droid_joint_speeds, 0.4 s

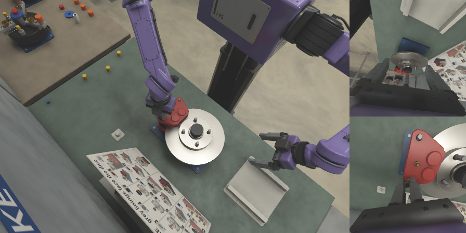R joints 111 3 50 86 -43 -66 59, 489 7 148, 0 0 -100, -42 91 0, 16. L joints 123 117 51 123 -44 -88 -44, 354 350 199, 16 -62 -77, 97 25 0, 94. Torso joints 848. Base. Camera 735 281 888, -34 -28 -90, -71 70 5

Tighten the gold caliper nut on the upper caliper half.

[0.23, -0.22, -0.30, 0.01, 0.39, 0.26, 1.45, 0.89, 0.00, 0.00, 0.01, 0.00, 0.00, 0.00, 0.00, 0.00, -0.001, 0.000, 0.000, 0.000]
